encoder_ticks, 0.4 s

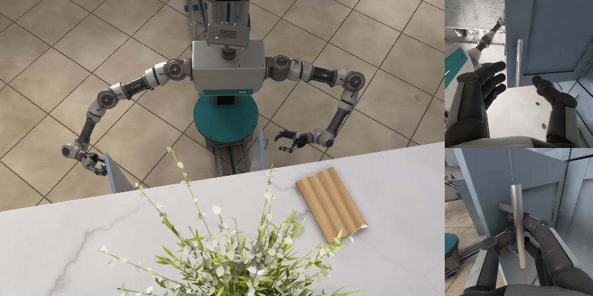R joints 57 74 -105 45 25 97 142, 520 -621 177, 50 87 0, 87 -50 0, 0, tips 0 3 140, 23 -9 142, 0 11 150, -23 -8 142. L joints 89 83 -128 110 -159 -62 131, 377 272 157, 20 -97 13, 98 21 0, 46, tips 0 33 145, 23 -30 147, 0 -31 147, -23 -31 147. Torso joints 287. Base. Camera 1136 -69 1790, -41 2 -91, 3 100 1
2697,2893,857,2558,2334,3152,3664,0,0,3,140,23,-9,142,0,11,150,-23,-8,142,3058,2989,588,3298,234,1347,3534,46,0,33,145,23,-30,147,0,-31,147,-23,-31,147,287,0,0,2048

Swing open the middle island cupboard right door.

2691,2876,854,2517,2345,3176,3671,0,0,-1,141,23,-5,142,0,13,150,-23,-5,142,3058,2989,589,3298,234,1348,3534,47,0,33,144,23,-30,147,0,-31,147,-23,-31,147,287,0,0,2048
